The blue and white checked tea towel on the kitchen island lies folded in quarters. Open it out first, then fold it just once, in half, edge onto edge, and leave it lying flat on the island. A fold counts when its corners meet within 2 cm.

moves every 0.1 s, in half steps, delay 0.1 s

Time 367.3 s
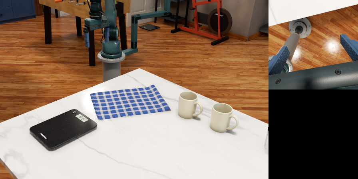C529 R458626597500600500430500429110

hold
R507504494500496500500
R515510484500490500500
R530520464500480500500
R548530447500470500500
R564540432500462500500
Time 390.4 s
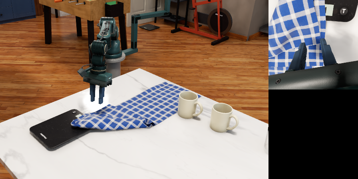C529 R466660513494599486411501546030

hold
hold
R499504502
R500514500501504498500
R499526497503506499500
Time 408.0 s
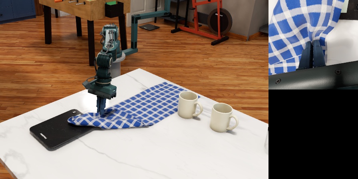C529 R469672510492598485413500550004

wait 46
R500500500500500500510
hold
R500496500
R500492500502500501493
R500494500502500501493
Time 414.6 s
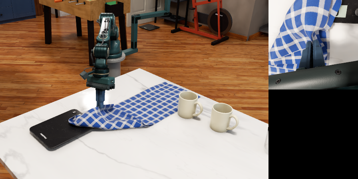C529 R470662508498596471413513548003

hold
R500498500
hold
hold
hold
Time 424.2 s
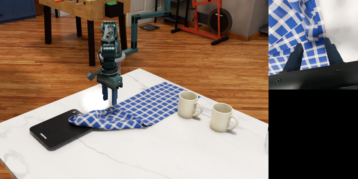C529 R479664520500600500427500568045

R500550494
R500548496
R501538498
R500518500
R500508500
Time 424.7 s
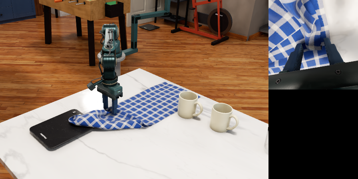C529 R479674519500600500427500568045

hold
R500500500499500502460
R500500500499500502460
R500500500500498500460
hold
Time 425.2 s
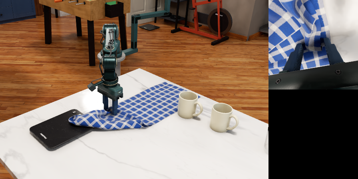C529 R479675519500600500427500568045

R500500500500500500460
R500500500500500500490
R500500500500500500495
hold
hold
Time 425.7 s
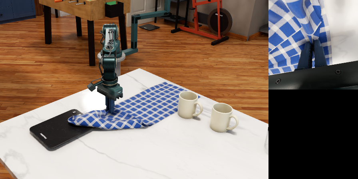C529 R479675519500600500426500568010

hold
hold
hold
R500482496494498500500
R499464491487494500500
R499436480474488501500
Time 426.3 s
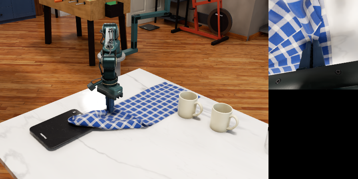C529 R479673519500600498426502567003

R501422468465484502500
R504414450454482502500
R508424433451482501500
R510436416445482503500
R512446404443482504500
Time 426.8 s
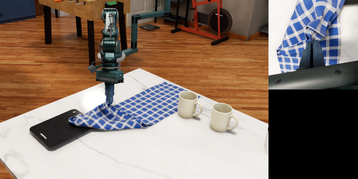C529 R480656508501594466418520553003

R510458399444482507500
R505472395443482509500
R498492392443484510500
R492506390442486512500
R490516391444488513500
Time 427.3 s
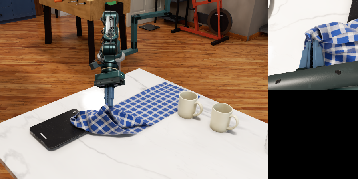C529 R481649483503570428410533528003

R487516397448490513500
R490514419458492510500
R493512444470494506500
R499508470483496504500
R498504489
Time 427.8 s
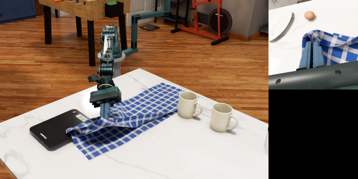C529 R479652464504542409406532510003

R499500497
hold
hold
hold
hold
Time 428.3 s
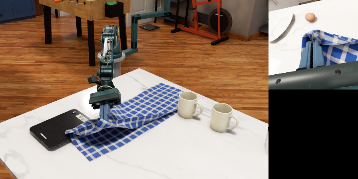C529 R479652464504541409406532510003

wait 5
R495494513506498502500
R491488531512496507500
R481476555523494513500
R476472576534492517500
R469462593542490520500
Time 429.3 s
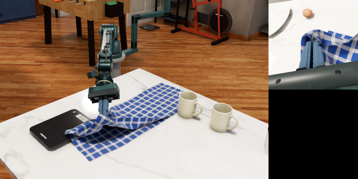C529 R476649470504550413404526510003

R468462601547488522500
R465466604552486522500
R459474602554484520500
R451486601553482518500
R446498599551482517500
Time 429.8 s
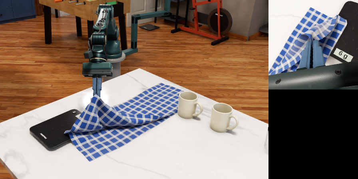C529 R468641494501579439400506505003

R442508598550480515500
R438516596549480512500
R440516593546480509500
R448516583542482507500
R459512564533484504500
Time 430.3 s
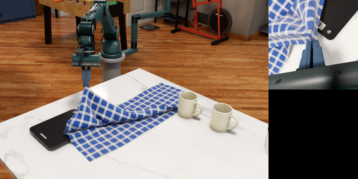C529 R454643517499596473401497490003

R473510543523490502500
R485506522512494502500
hold
hold
hold
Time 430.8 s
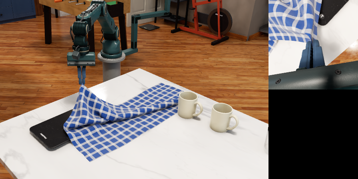C529 R449645524499599487402496483003

hold
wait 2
R487506506504496500500
R472514513506492500500
R447524523511484500500
R431530530513478500500
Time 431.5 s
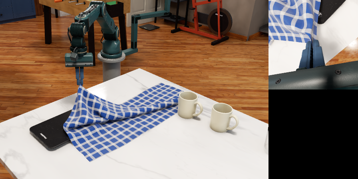C529 R446646526499599489402497479003

R416538537515474501500
R413542538514472503500
R413544532511472506500
R415544521507474511500
R419546506504476517500
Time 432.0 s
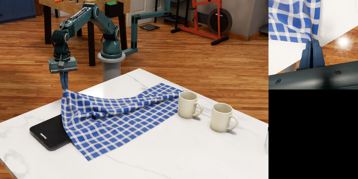C529 R427656534498600499409498459003

R425546495504476523500
R434546484503476527500
R438544477500478530500
R445542469496478528500
R451538465493480525500
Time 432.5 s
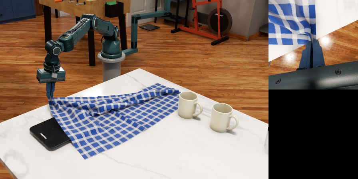C529 R409666531480598499420483442003

R460530466492482521500
R469524469492486516500
R481516478491490512500
R492508488
hold
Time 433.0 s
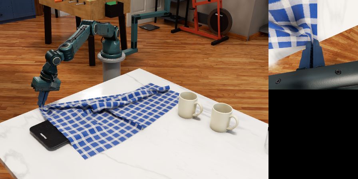C529 R402673524467594490431469435003

hold
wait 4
R500500500500500500537
hold
hold
hold
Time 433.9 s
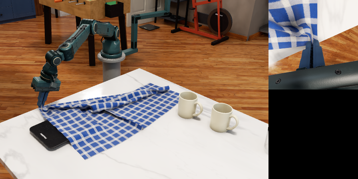C529 R402673524467594489431468435013

hold
hold
R500494500
R504478501
R512458502501500498500
R528438506503502493500
